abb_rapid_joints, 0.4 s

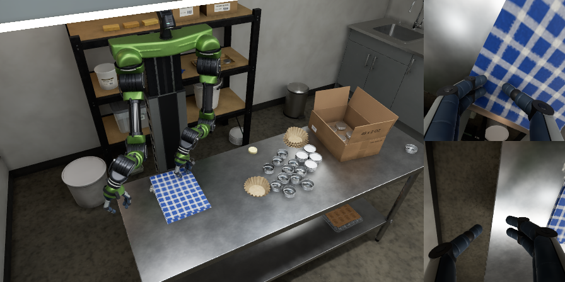R joints 20 30 98 -32 -102 -137, 580 -463 115, 0 2 -100, -22 97 2, 40, tips 0 -29 145, 12 28 147, -12 28 147. L joints -40 6 116 16 -86 157, 407 -89 20, 0 2 -100, 39 -92 -2, 26, tips 0 22 145, 12 -21 147, -12 -21 147. Torso joints 625. Camera 1586 -471 1241, -70 33 -63, 43 90 0
T_ROB_R: MoveAbsJ [20.2,30.0,98.0,-32.4,-102.0,-137.2], vmax, fine, tool0;
T_ROB_R: g_MoveTo 40.0;
T_ROB_R: Set_thumb [0.0,-29.3,145.2];
T_ROB_R: Set_index [11.5,27.9,146.6];
T_ROB_R: Set_middle [-11.5,27.9,146.6];
T_ROB_L: MoveAbsJ [-39.8,5.7,116.0,16.4,-85.7,156.8], vmax, fine, tool0;
T_ROB_L: g_MoveTo 26.0;
T_ROB_L: Set_thumb [0.0,21.9,145.4];
T_ROB_L: Set_index [11.5,-21.2,146.9];
T_ROB_L: Set_middle [-11.5,-21.2,146.8];
Set_torso [624.6];

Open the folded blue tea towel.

T_ROB_R: g_MoveTo 40.4;
T_ROB_R: Set_thumb [0.0,-29.6,145.2];
T_ROB_R: Set_index [11.5,27.7,146.8];
T_ROB_R: Set_middle [-11.5,27.7,146.8];
T_ROB_L: MoveAbsJ [-39.4,8.4,117.4,17.5,-90.5,157.2], vmax, fine, tool0;
T_ROB_L: g_MoveTo 26.8;
T_ROB_L: Set_thumb [0.0,21.3,145.5];
T_ROB_L: Set_index [11.5,-22.5,147.3];
T_ROB_L: Set_middle [-11.5,-22.5,147.4];
